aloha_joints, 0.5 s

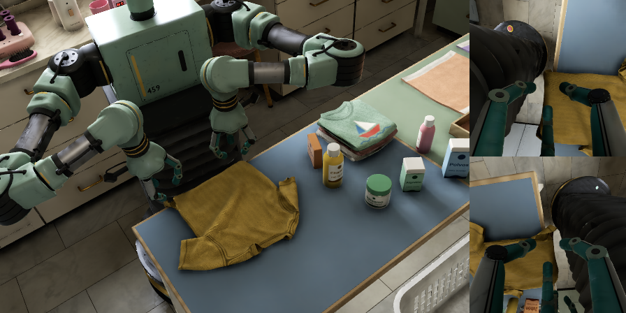R joints 79 41 -71 140 -125 115 89, 324 -123 886, -2 17 -98, -87 48 10, 44, tips 0 -30 147, 26 15 147, -26 15 147. L joints 88 26 -83 140 -123 116 120, 291 82 883, -4 0 -100, 71 70 -3, 44, tips 0 30 147, 26 -15 147, -26 -15 147. Torso joints 274. Base. Camera 1124 -199 1704, -68 23 -70, 43 89 -12
[1.543, 0.445, -1.448, 2.438, -2.142, 2.020, 2.099, 0.31, 0.000, 0.030, 0.147, 0.026, -0.015, 0.147, -0.026, -0.015, 0.147, 1.380, 0.716, -1.245, 2.435, -2.180, 2.004, 1.546, 0.31, 0.000, -0.030, 0.147, 0.026, 0.015, 0.147, -0.026, 0.015, 0.147, 0.274, 0.000, 0.000, 0.000]

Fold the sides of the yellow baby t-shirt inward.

[1.668, 0.484, -1.422, 2.441, -2.031, 2.000, 1.764, 0.31, 0.000, 0.030, 0.147, 0.026, -0.015, 0.147, -0.026, -0.015, 0.147, 1.487, 0.725, -1.215, 2.350, -2.083, 2.054, 1.423, 0.31, 0.000, -0.030, 0.147, 0.026, 0.015, 0.147, -0.026, 0.015, 0.147, 0.274, 0.000, 0.000, 0.000]
